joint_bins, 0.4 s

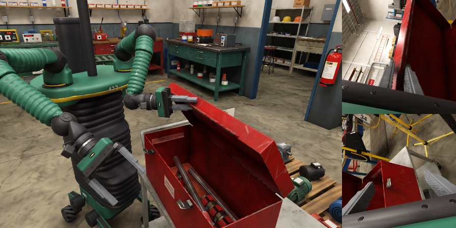R joints 61 77 57 95 25 -9 -42, 697 -313 950, 79 21 -57, -29 -68 -67, 110. L joints -14 64 28 94 -140 95 51, 678 30 1096, 92 37 9, 5 11 -99, 20. Torso joints 710. Base. Camera 1118 -605 1395, -60 69 -41, 75 66 0

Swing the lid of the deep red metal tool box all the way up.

128 128 128 127 128 128 128 255 148 109 125 141 123 106 136 0 128 128 128 128
